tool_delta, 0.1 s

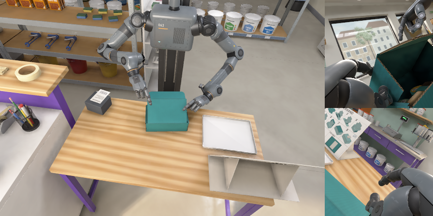R -68 756 776, 23 97 -11, 29 -17 -94, 2, tips 35 57 108, 29 110 121, 6 41 65, -13 38 60. L 187 868 787, -62 71 -35, 40 66 63, 4, tips 35 -56 109, 30 -112 120, 6 -41 64, -13 -37 59. Base. Camera 1752, 3 73 68, 100 -3 0

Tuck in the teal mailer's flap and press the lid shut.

R523502501509494509499t500500500i500500500m500500500r500500500 L500500501500500500499t500500500i500503501m500500501r500500500 B500500500
